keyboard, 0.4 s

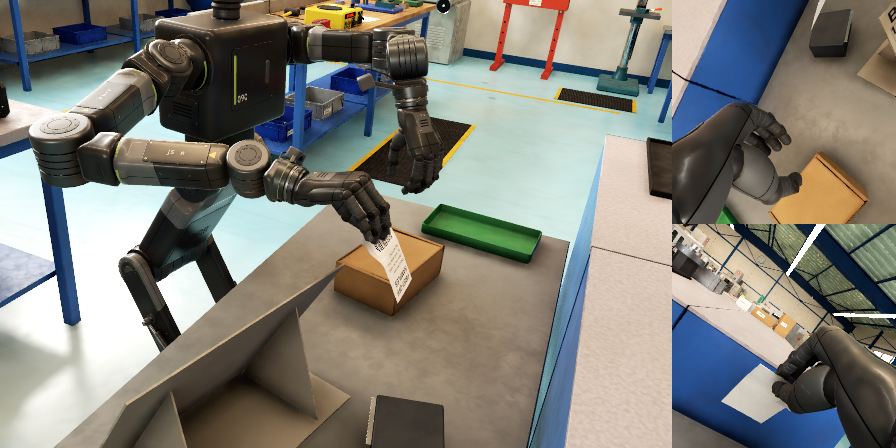R 100 429 817, 68 69 -25, 65 -72 -24, 0, tips 15 41 123, 20 50 126, 5 50 125, -12 44 120, -28 49 110. L 158 447 1066, -18 95 25, -56 -31 77, 36, tips 15 -21 124, 21 -72 125, 4 -72 125, -12 -73 121, -27 -75 109. Base. Camera 776, 4 46 89, 100 -8 0

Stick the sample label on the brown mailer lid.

R> d3 f14 w32 e1 thumb -1 -1 0 L> d10 f17 w16 k2 e6
